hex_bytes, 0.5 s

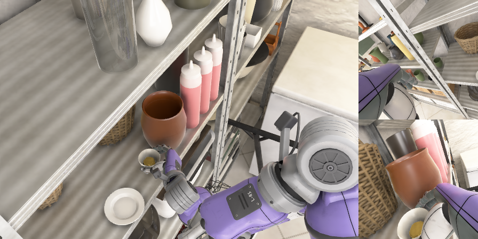R -96 846 577, -73 55 41, 49 0 87, 59, tips 15 10 124, 23 86 126, 6 83 125, -10 41 58. L 62 495 201, 0 100 0, 97 0 26, 96, tips 15 12 123, 21 -106 124, 4 -106 125, -13 -107 122. Camera 2024, -1 75 66, 100 1 0

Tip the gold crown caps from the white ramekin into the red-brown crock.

BD98D143A70A79C83789A80080080080080080080080080080080B7EB800800800800800800000800800800800800800800800800800800800
